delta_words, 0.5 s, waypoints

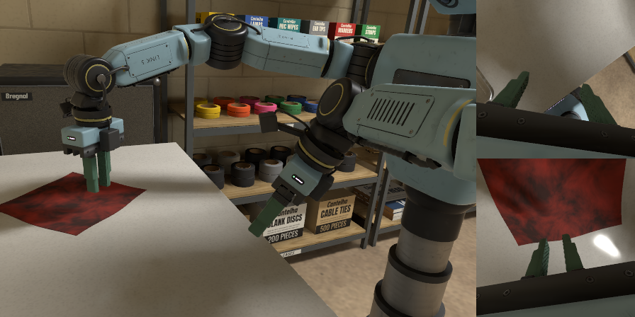R -256 304 649, 0 100 0, 36 0 93, 22. L 63 278 510, -45 87 18, 36 -1 93, 81. Camera 370, 2 34 94, 100 -6 0

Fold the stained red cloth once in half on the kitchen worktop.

R right 3 down 54 away 1 tipaway 0 L right 0 tipaway 0
